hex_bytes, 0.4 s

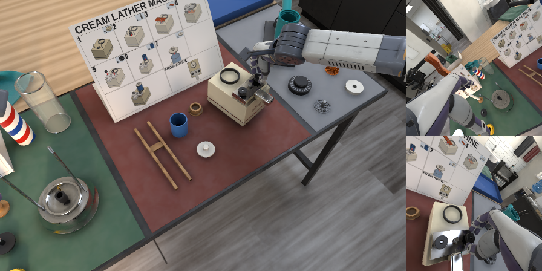R 162 652 629, 1 100 0, -20 0 98, 26, tips 15 26 125, 24 67 126, 6 68 126, -10 40 66, -21 39 60. L -310 385 202, 0 100 0, 54 0 -84, 96, tips 15 12 123, 21 -106 124, 4 -106 125, -13 -107 122, -28 -104 102. Camera 794, 0 84 54, 100 0 0

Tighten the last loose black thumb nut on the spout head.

8047F180580580D46FBA1800800800800800800800800800800800800800800800801800800800800800000800800800800800800800800800800800800800800800
